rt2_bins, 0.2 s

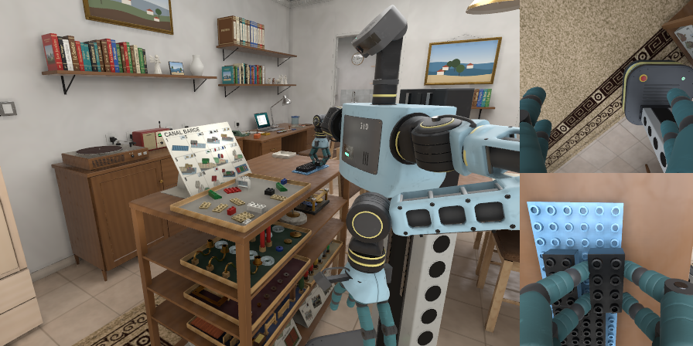R -79 -705 40, 0 0 -100, -62 78 0, 22, tips 18 -19 130, 19 19 131, -19 19 131, -19 -19 131. L 283 342 -1, 0 0 -100, 0 -100 0, 112, tips 19 66 131, 19 -66 131, -19 -66 131, -19 66 131. Base. Camera 544 734 421, -19 -94 -27, -98 20 -2

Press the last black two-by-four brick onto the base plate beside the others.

0 128 128 128 128 128 128 239 128 128 128 128 128 128 128 128 128 128 128 128 128 128 128 128 128 128 0 128 128 128 128 128 128 128 128 128 128 128 128 128 128 128
